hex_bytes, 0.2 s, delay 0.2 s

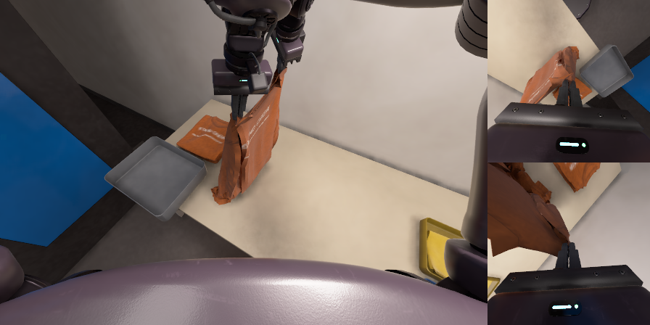R 117 285 565, 6 92 40, -31 -36 88, 2. L -16 283 341, -11 99 7, -98 -10 -17, 2. Base. Head 0 55. Camera 841, 0 82 57, 100 0 0

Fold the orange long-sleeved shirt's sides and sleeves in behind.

826812805800800800FF17EF82580B800800800FC87FD7F77FF800800
